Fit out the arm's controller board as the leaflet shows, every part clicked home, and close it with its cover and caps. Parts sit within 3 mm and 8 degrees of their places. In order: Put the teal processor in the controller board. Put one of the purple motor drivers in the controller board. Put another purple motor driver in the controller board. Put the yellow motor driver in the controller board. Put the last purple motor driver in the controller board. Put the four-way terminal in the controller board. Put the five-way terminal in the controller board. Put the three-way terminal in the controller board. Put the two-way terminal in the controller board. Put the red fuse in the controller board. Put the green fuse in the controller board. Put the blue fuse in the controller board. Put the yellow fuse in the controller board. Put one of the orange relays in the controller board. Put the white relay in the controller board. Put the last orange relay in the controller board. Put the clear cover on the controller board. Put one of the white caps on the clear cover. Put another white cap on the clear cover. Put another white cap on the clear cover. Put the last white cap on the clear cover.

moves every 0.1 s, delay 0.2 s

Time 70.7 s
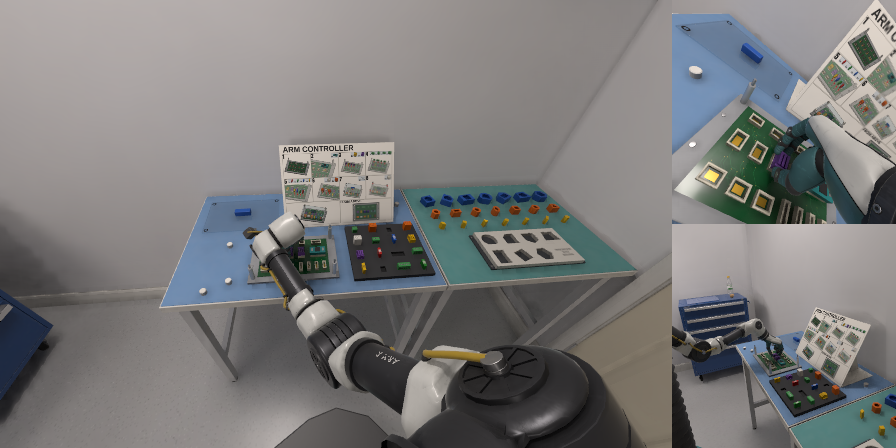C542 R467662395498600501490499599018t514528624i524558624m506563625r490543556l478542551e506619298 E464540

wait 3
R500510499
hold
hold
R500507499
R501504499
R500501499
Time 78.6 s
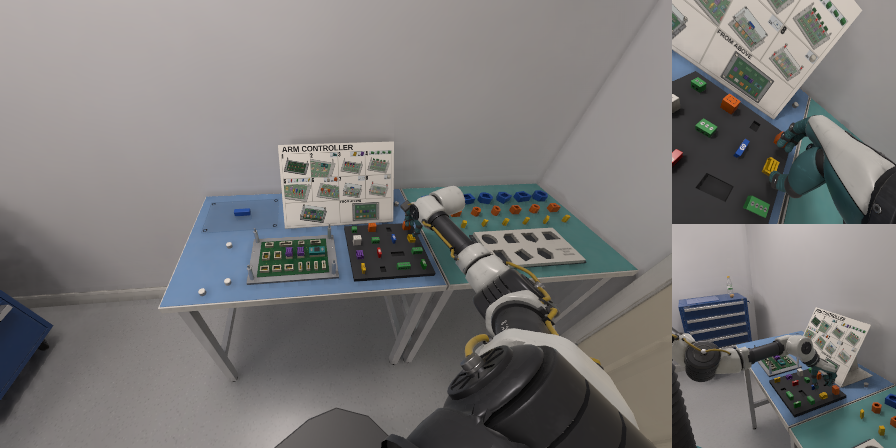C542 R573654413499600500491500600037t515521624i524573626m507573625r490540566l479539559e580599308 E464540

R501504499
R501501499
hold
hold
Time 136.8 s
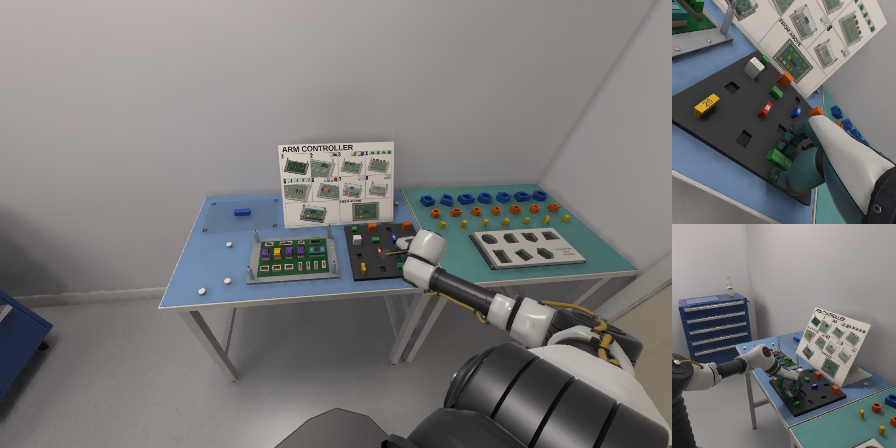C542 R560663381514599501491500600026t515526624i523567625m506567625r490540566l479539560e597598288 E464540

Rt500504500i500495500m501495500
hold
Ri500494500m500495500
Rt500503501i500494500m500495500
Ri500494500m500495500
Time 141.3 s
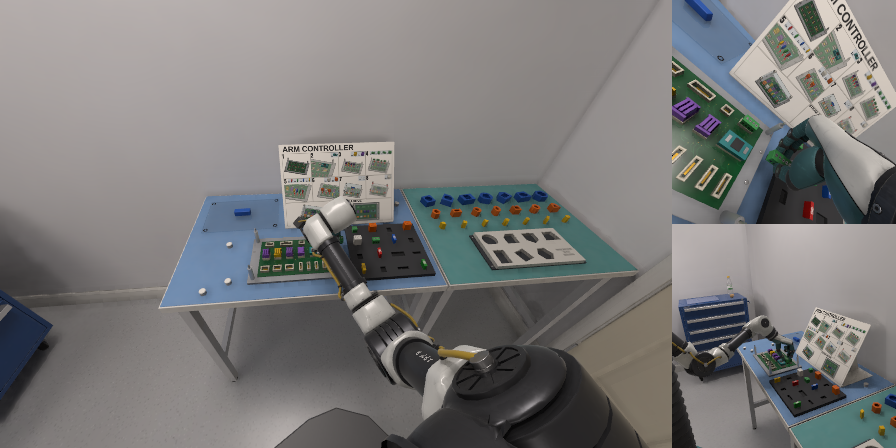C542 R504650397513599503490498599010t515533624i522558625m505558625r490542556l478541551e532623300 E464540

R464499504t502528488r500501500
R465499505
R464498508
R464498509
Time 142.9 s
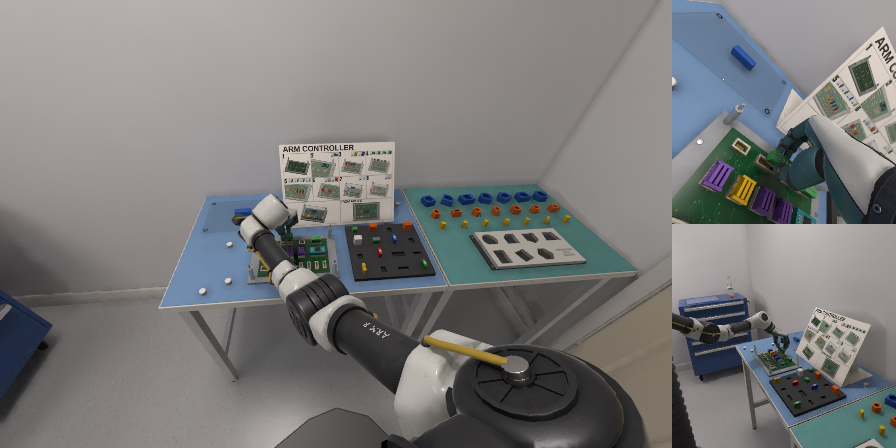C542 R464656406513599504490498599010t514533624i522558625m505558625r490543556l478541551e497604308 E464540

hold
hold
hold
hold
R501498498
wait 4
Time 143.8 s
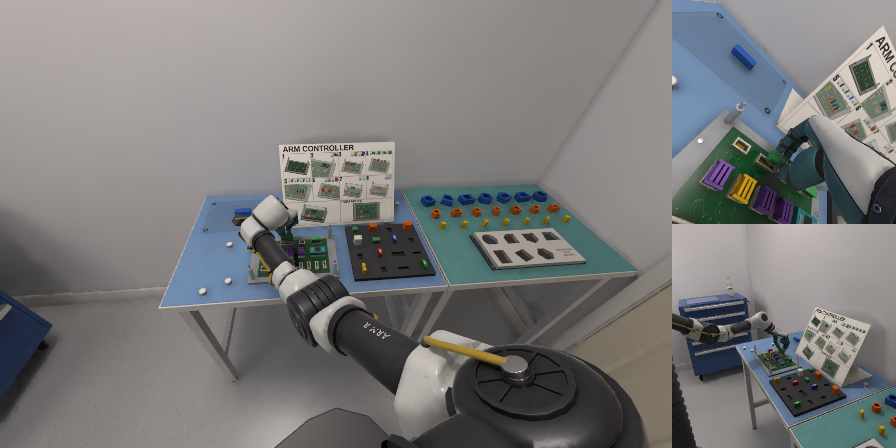C542 R464657406513599504490498599010t514533624i522558625m505558625r490543556l478542551e497605308 E464540

R499499498
R498500498
R498501498
R498501498500501500500
R498502497
R498502497
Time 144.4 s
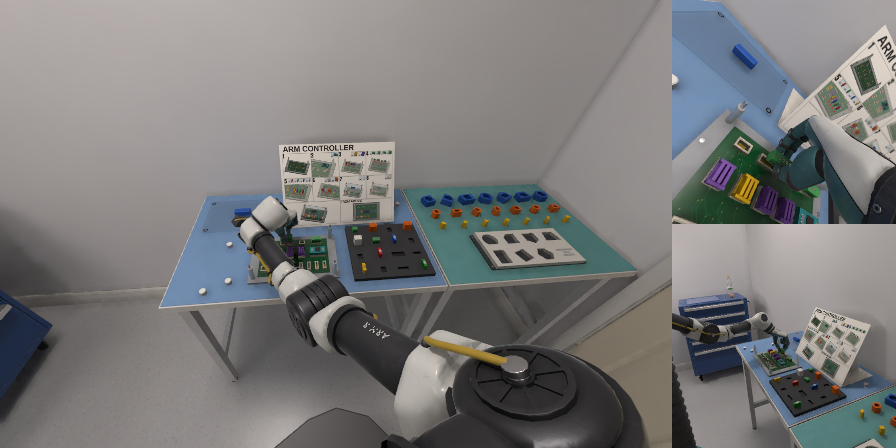C542 R464657406513599504490498599010t514533624i522558625m505558625r490543556l478541551e497604308 E464540

hold
R500499499t503528488m500485492
hold
R501499499
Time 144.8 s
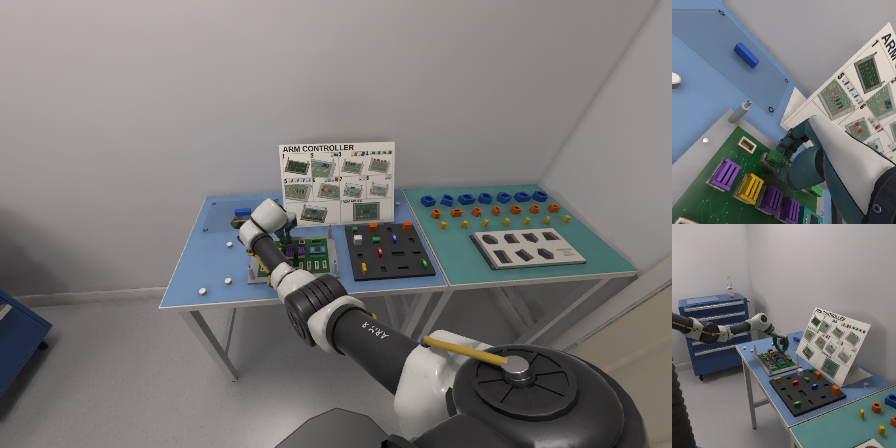C542 R463659405513599503491498600010t514533624i522558625m505558625r490543556l478541551e496604308 E464540

hold
R500500498
R500500498
hold
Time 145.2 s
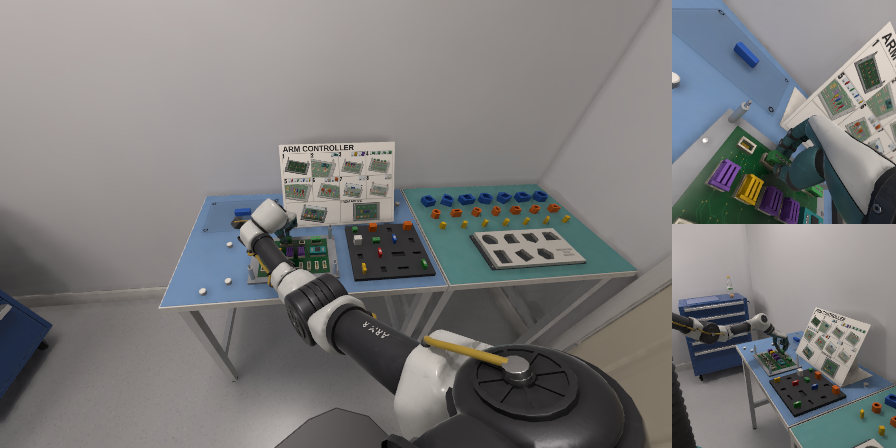C542 R463659405513599503491498600010t514533624i522558625m506558625r490543556l478541551e496604308 E464540

R500499498
hold
R500500498
R500501498
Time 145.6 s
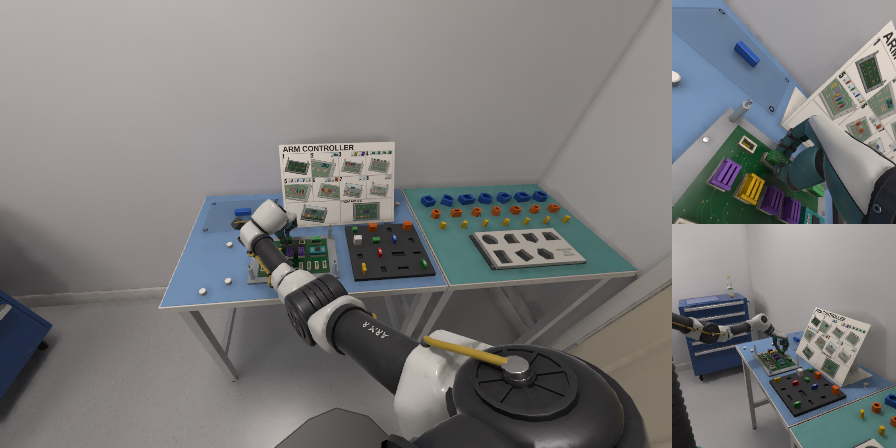C542 R463660405513599503491498600010t514533624i522558625m506558625r490543556l478541551e496604308 E464540

hold
R500501498
R500496499
hold
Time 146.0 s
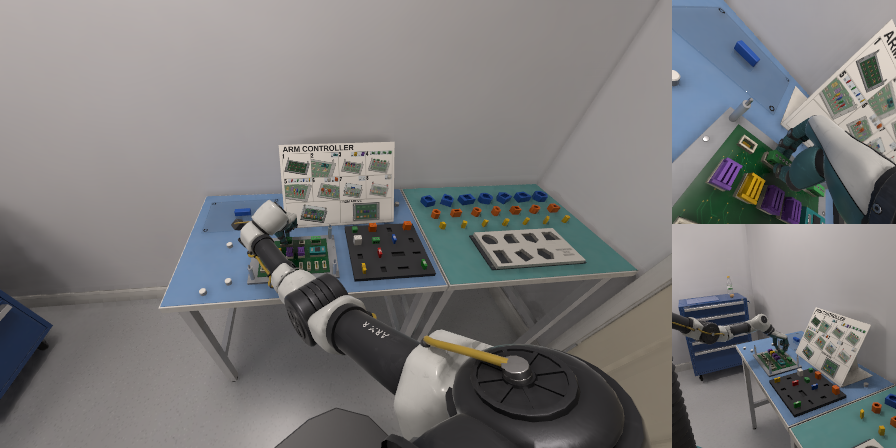C542 R463660405513599503491498600010t514533624i522558625m506558625r490543556l478541551e496604308 E464540

hold
hold
hold
hold
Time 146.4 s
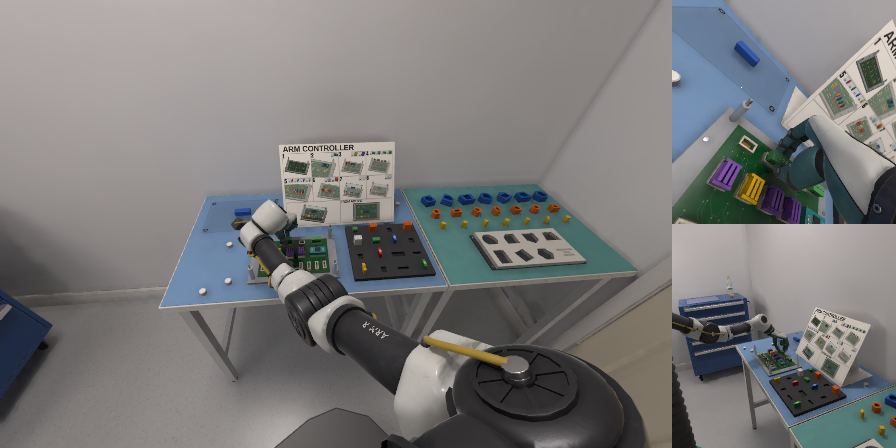C542 R463660405513599503491498600010t514533624i522558625m506558625r490543556l478541551e496604308 E464540

R499499498t504530487i498483493m499484492
R500502497
R500505497
R500506497
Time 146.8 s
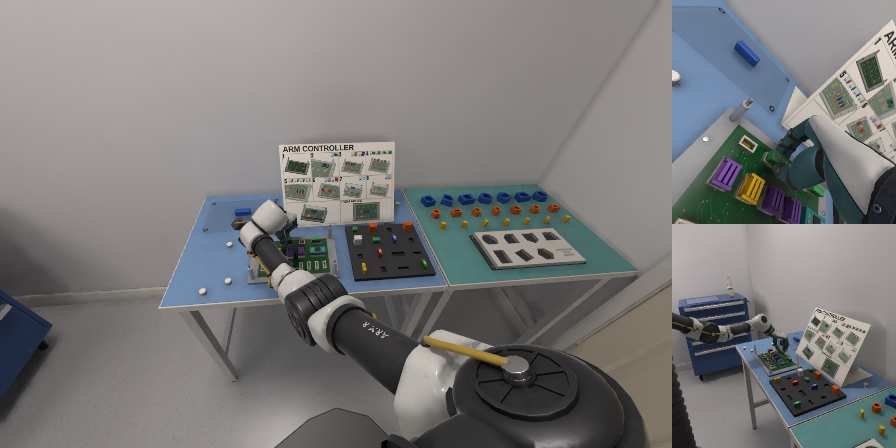C542 R463660405513599503491498600010t514533624i523558625m507558625r490543556l478541551e496604308 E464540

R499506497
R499507497
R499508497
R499509497
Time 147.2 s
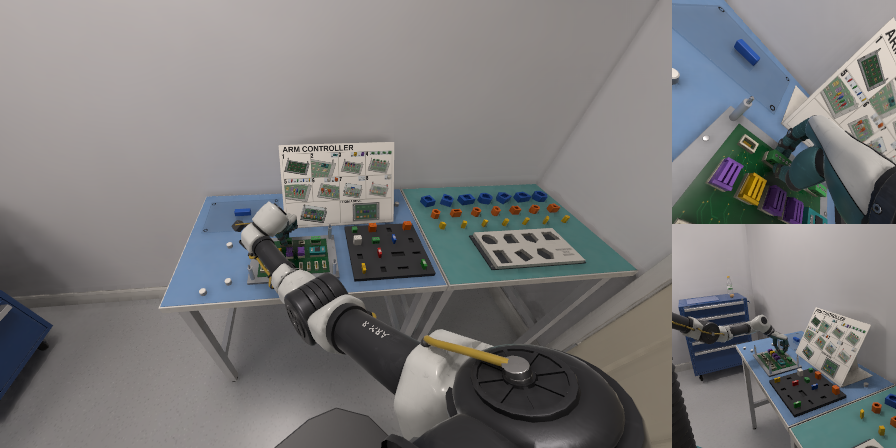C542 R463661406513599504491497600010t515533624i523558625m508558625r490543556l478541551e496604309 E464540

Rt505531486m497484491
hold
R500510496
hold
R500509496499500500500t505532485m498486493
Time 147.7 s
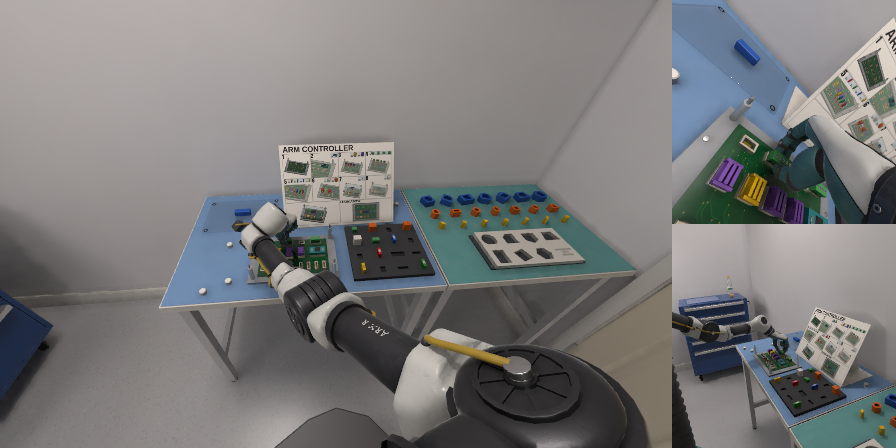C542 R463661406513599504491497600010t514533624i523557625m507557624r490543556l478541551e495603310 E464540

hold
hold
R500510496
hold
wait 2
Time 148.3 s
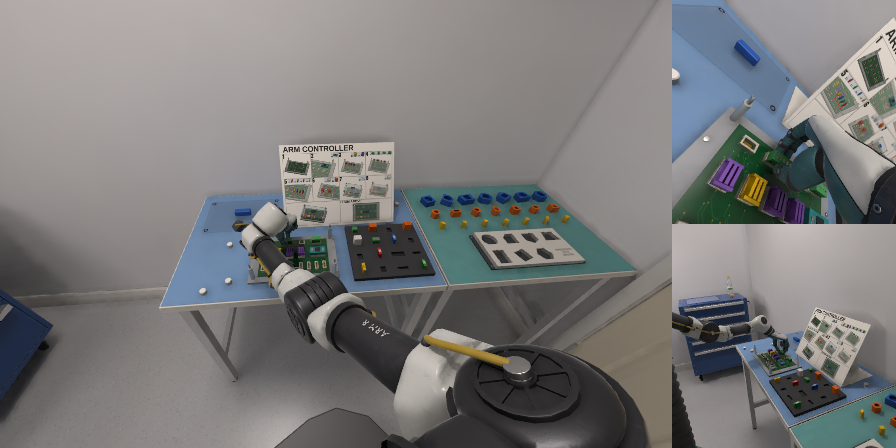C542 R463662406513599505491497600010t514533623i523557625m506558624r490543556l478541551e496603310 E464540

hold
R500507496
R500504496
R500502496
R500499496
R500497496
R500496497
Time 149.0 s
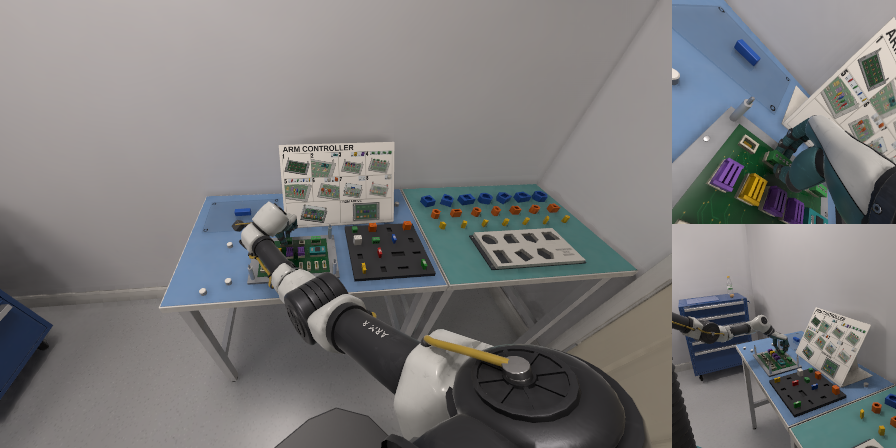C542 R463661406513599504491497600010t514533623i523557625m506558624r490543556l478542551e496603309 E464540

hold
hold
hold
R500497498
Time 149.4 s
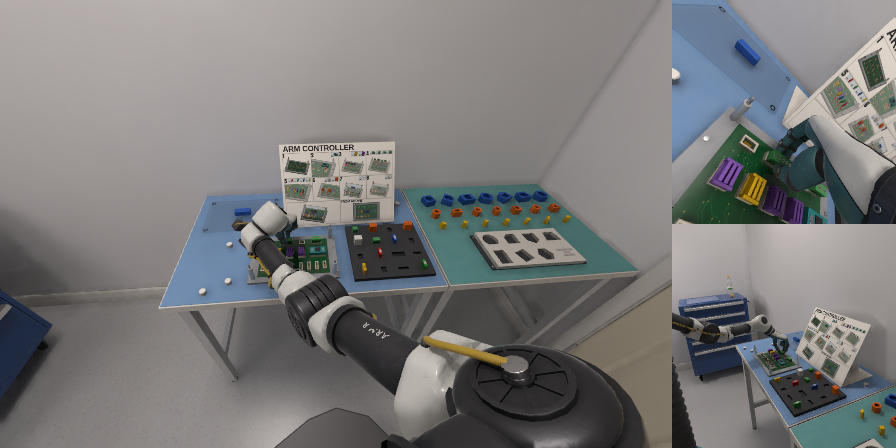C542 R464661405513599503491498600010t514533623i523558625m506558625r490543556l478541551e496604308 E464540

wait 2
Rt504531487
Rt502520493i499490496m500491495
Rt500503499i500498499m500498499
Rt500498500i500502500m500502500
Rt500496500i499503500m499503500
Rt500493500i500508500m500507500r500499501l500499501
Ri500508500m500507500r500498504l500499504
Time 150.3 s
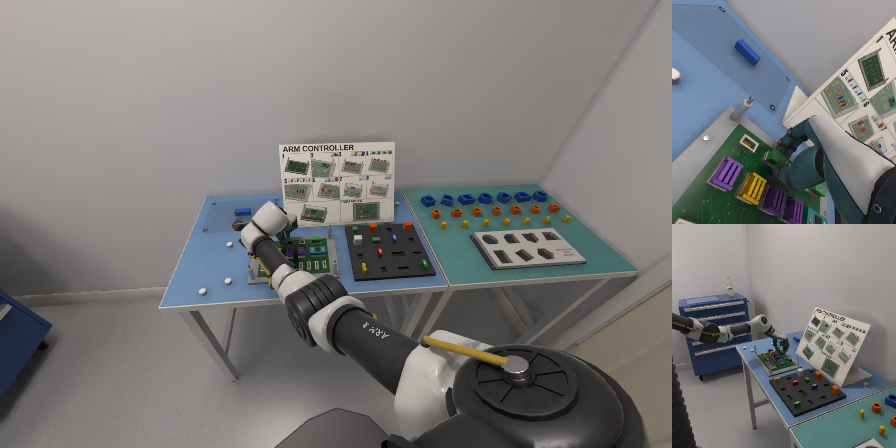C542 R464661405513599503491498600013t514532624i524560626m506560625r490543556l478541551e496604308 E464540

Rt501497501i500506500r500499503l500499503
Ri500501500m500502500r500499507l501499506
Rr500499505
Rt500501500r500499505
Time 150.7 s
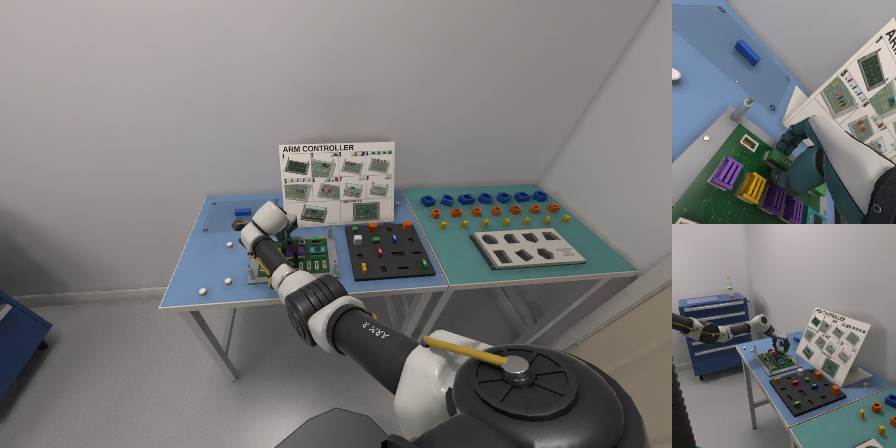C542 R464661405513599503491498600027t514525624i523568626m506567625r490541559l478540554e496604308 E464540

Rl500500502
hold
Rr500500501
Ri500501500
R500496498
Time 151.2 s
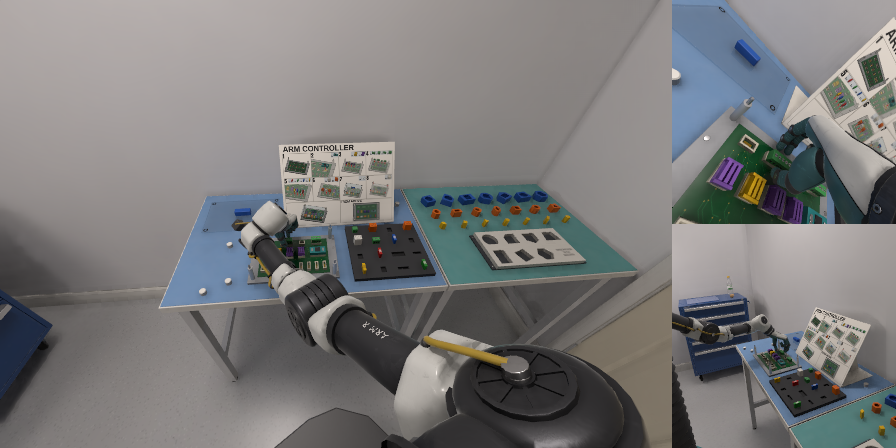C542 R464661405513599503491498600026t515526624i523567626m506568625r490540566l479540559e496604308 E464540

R500493497
R500488497
R500485498
R501480499
R503478499
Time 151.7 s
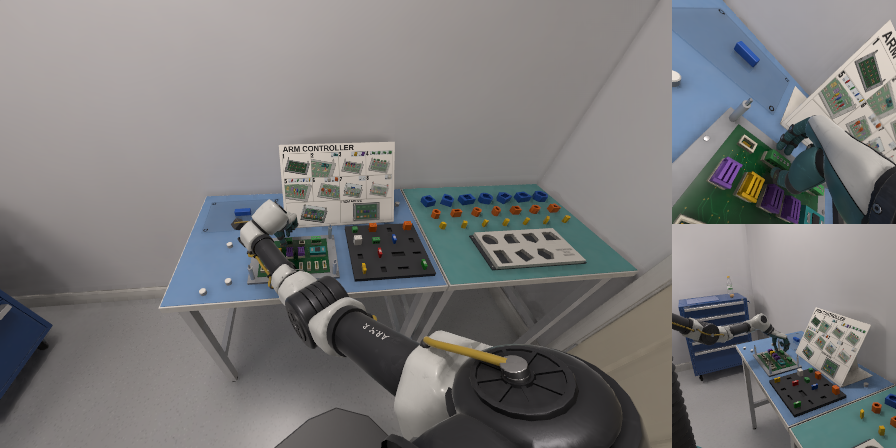C542 R464659405513599503491498600027t515526624i523568626m506568625r490540566l479540559e497605307 E464540

R512480498501500503500
R523487496501500507500
R533494495501500510500
R537496495501500510500
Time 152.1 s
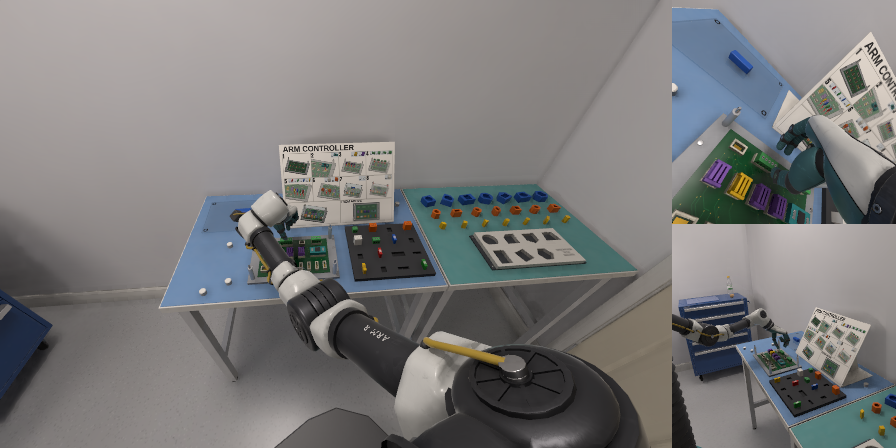C542 R465651405512599504491497600027t515526624i523568626m506568625r490540566l479540559e498607307 E464540

R539498495501500510500
R538498494501500509500
R538497493501500506500
R537497492
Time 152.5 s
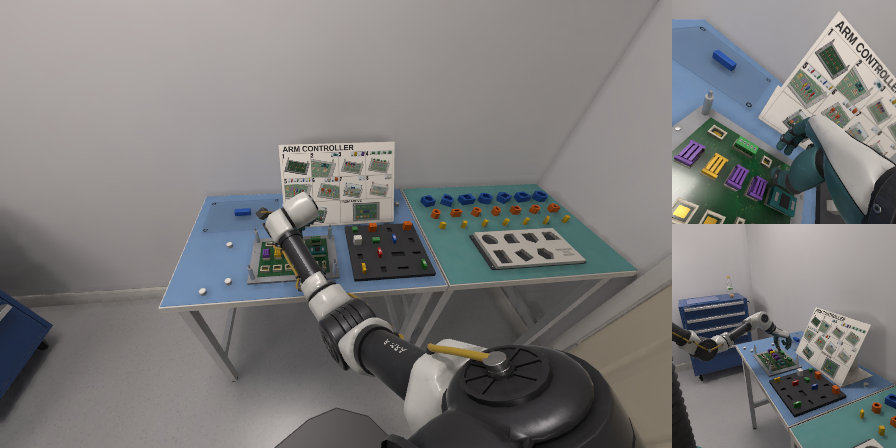C542 R479650403498600506492494599027t515526624i523568626m506568625r490540566l479540559e513618303 E464540

R537498492
R536499492
R535499495
R536500498
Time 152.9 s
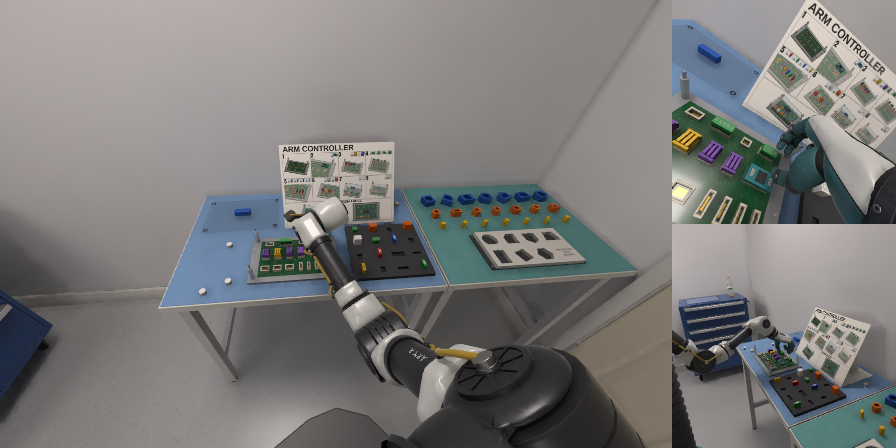C542 R494650400492599507492492599027t515526624i523568626m506568625r490540566l479540559e529623300 E464540

R536499503
R535498507
R535498509
R536500510
